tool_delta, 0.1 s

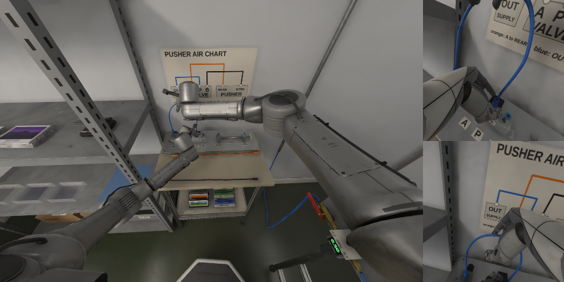R -178 396 675, -42 88 24, 7 -23 97, 22, tips 14 24 134, 16 77 135, 7 47 80, -11 44 71. L -99 579 674, 53 62 58, 74 0 -67, 19, tips 15 -26 134, 16 -75 135, 7 -47 78, -11 -44 71. Base. Head 3 44. Camera 667, 0 70 72, 100 0 0

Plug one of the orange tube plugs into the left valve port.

R501501496500500500499t500500500i500500500m500500500r500500500 L499499498500500500499t500500500i500500500m500500502r500499500 B500500500
